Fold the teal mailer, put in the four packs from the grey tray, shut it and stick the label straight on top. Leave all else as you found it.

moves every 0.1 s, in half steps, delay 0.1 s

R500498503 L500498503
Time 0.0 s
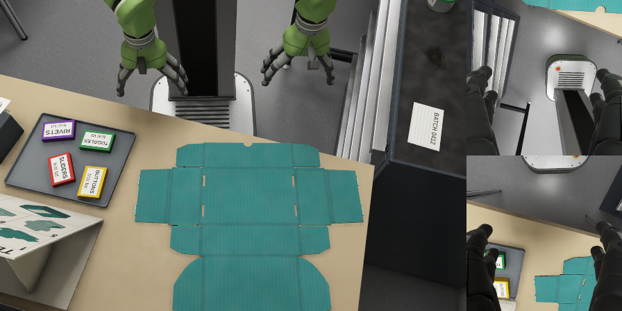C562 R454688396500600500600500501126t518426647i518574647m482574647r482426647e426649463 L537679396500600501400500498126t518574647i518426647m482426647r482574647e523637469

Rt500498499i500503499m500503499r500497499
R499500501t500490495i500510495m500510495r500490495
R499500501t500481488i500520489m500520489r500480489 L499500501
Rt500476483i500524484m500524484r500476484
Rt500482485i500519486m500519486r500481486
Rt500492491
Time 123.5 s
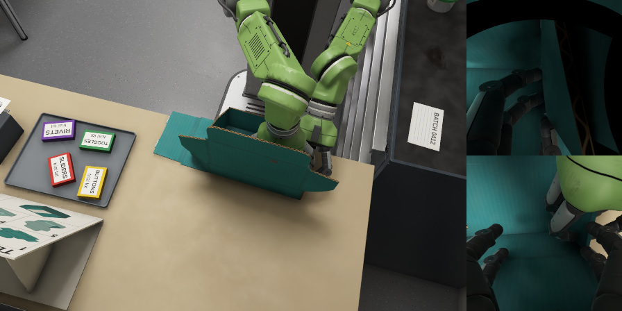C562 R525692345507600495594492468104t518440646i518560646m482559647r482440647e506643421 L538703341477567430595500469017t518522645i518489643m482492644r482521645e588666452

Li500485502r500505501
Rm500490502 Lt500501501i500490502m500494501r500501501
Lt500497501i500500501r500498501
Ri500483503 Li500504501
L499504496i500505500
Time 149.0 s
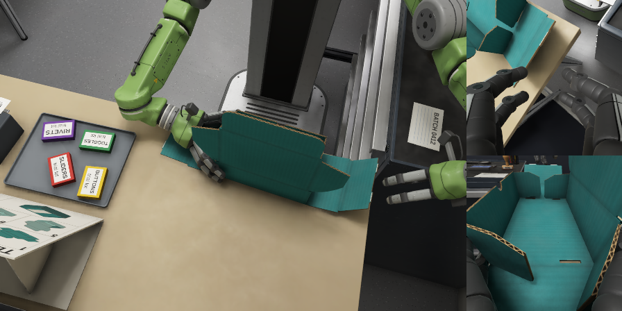C562 R501706364590526464464495407126t518415639i518584641m482579643r482418642e477659449 L587691330449584517586547523042t518529647i518471647m482471646r482529646e602635394

Rr500502501 L499524507483528509500
L496526510482528510500
L496528510482530510500
L496528510482530510500
L494524509482528510500
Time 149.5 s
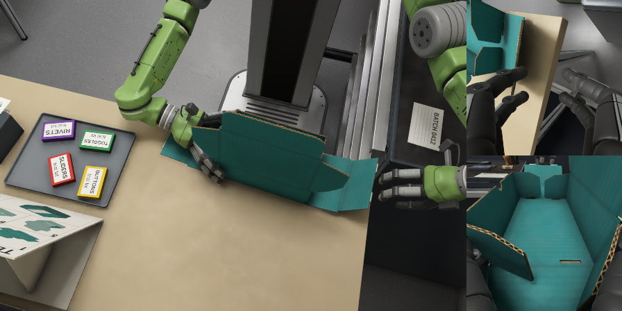C562 R501706364590526464464495407126t518415639i518584641m482581643r482418642e477659449 L587698332446582519582556491042t518529647i518471647m482471646r482529646e603641394

L494524509485528510500
L497516509490518507500
L499506504494506503500
hold
hold
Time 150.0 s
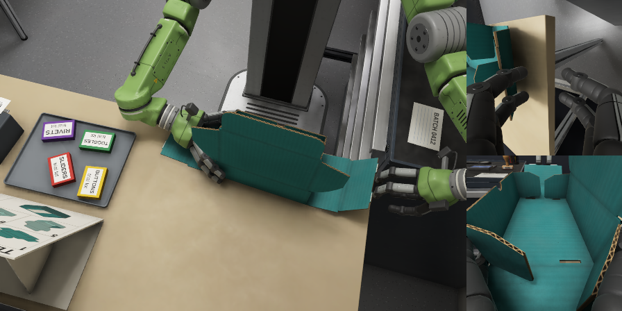C562 R501706364590526465464495407126t518414639i518584641m482581643r482417642e477659449 L586703332444581520575559472042t518529647i518471647m482471646r482529646e603645395

L492498509501500501500
R500500500 L483498511503500506500
R499502499 L479498513503500506500
L480498511503500506500
L486500509
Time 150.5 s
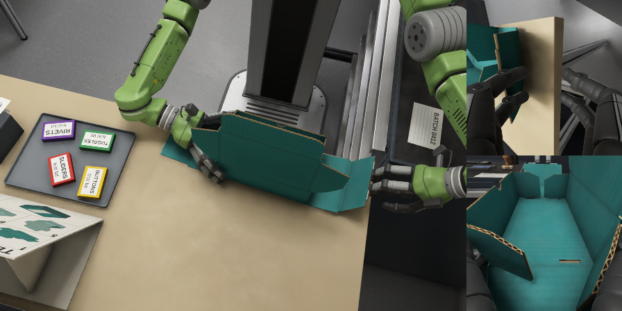C562 R501706363590526465464495407126t518414639i518584641m482581643r482417641e477659449 L583703334442579521574562473042t518529647i518471647m482471646r482529646e602645396

hold
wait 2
L499498501
hold
L497498500
hold
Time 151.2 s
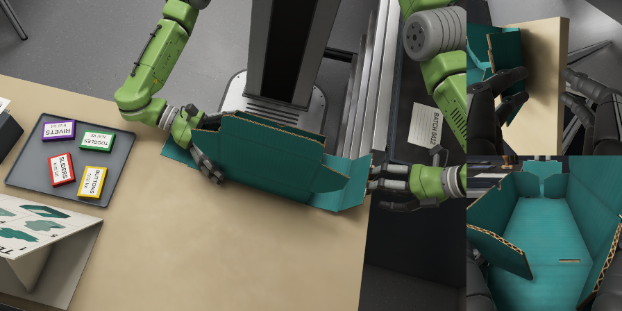C562 R501706363590526465464496407126t518414639i518584641m482581643r482417641e477659449 L581703335441578521573563473042t518529647i518471647m482471646r482529646e602646396

L499498501
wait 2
R499500499 L479498510501500504500
R499500496 L459498519503498508500
L452498520506498517500
L454496519507500524500
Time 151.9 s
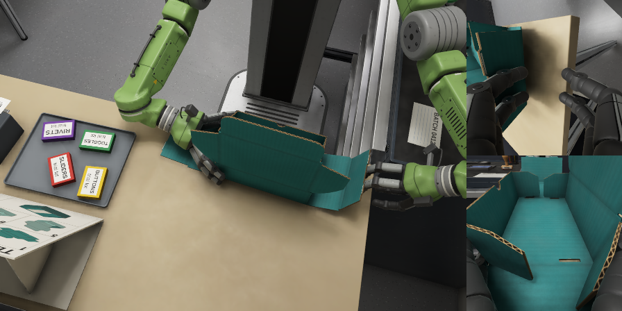C562 R501706363590526465464496407126t518414639i518584641m482581643r482417641e476659448 L577703336438576522571566474042t518529647i518471647m482471646r482529646e600647397

L456496519510500530500
L458496517512500531500
L462492516512500531500m500499501
L463486514512500531500
Re500498497 L465482516510500530500e498502490
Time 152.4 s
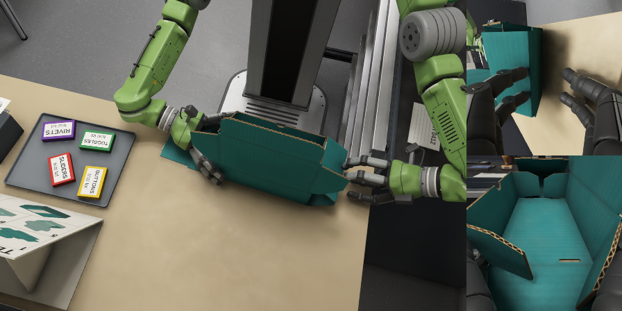C562 R500706363590526465464496407126t518414639i518584641m482581643r482417641e476659448 L565701341421554528551584482042t518529647i518471646m482471646r482529646e600646396

L463480517509500525500
L463480517506500517500
L465480516504500510500
L465486516500500503500m500501500
L466490514499500499500
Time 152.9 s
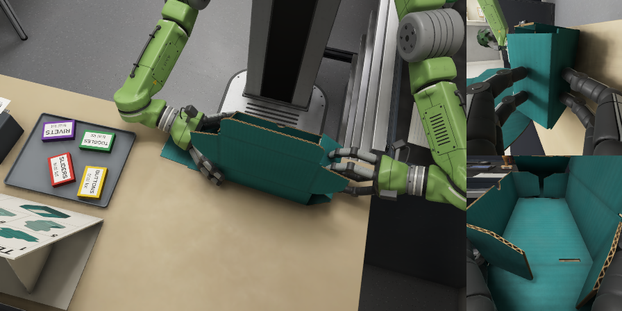C562 R500706363590526465464496407126t518414639i518584641m482581643r482417641e476659448 L555695345412536531534593488043t518529647i518471646m482470647r482529646e598647396

L479494510
L492498506500500500500r500499501
hold
hold
hold
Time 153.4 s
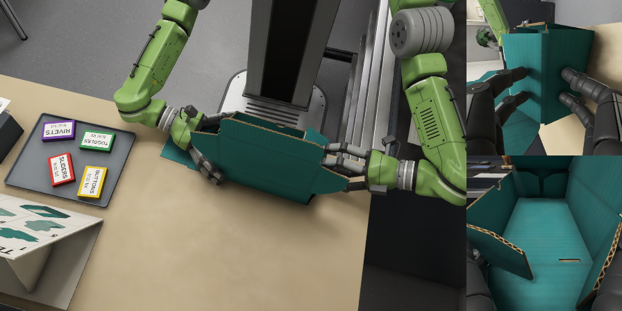C562 R500706363590526465464496407126t518414639i518584641m482581643r482417641e476659448 L551694346412537531535593487042t518529647i518471646m482471647r482529647e596648400

L494500503494500486500
L489500506490500470500
L487500507488500466500
L489500506488500469500
L489500503488500469500
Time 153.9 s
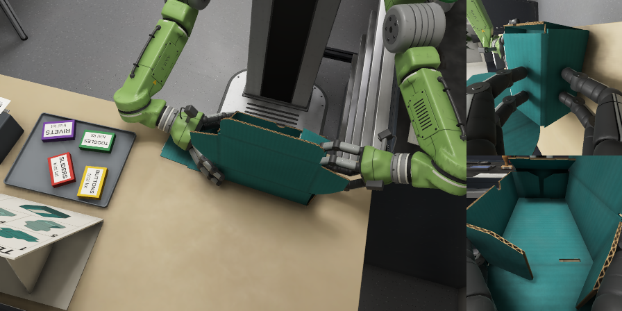C562 R500706363590526465464496407126t518414639i518584641m482581643r482417641e476659448 L549695347420553528550585482042t518529647i518471646m482471647r482529647e593650405

L489502503488500466500
L489504506488500466500
L490504507488500466500
L492502506488500466500m500500499
L490502504488500466500
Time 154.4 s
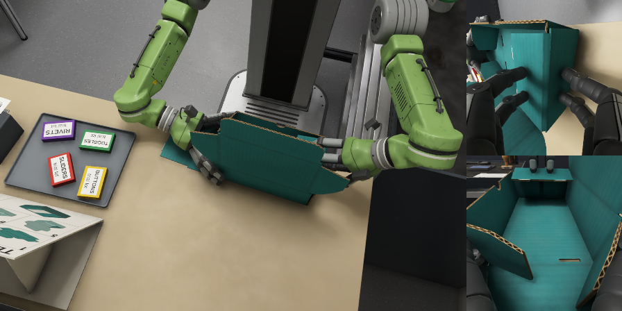C562 R500706363590526465464496407126t518414639i518584641m482581643r482417641e476659448 L547697347441578520574563474042t518529647i518471646m482471647r482529647e587651411

L490504504488500466500
L492506506488500469500
L494502503493500482500
L497500503m500499501
Lr500500499
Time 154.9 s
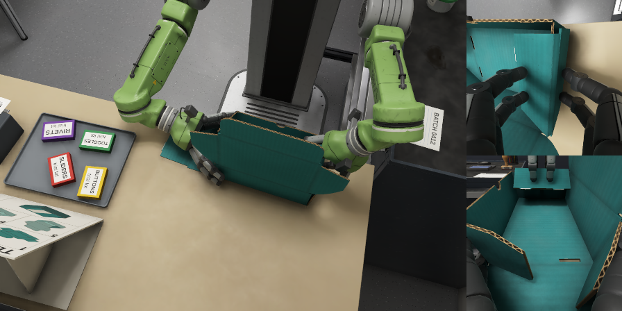C562 R500706363590526465464496407126t518414639i518584641m482581643r482417641e476659448 L546698348464593512587538469042t518529647i518471646m482471646r482529647e581652415

Lm500500501
hold
Lm500501500
L501500501
L503500503
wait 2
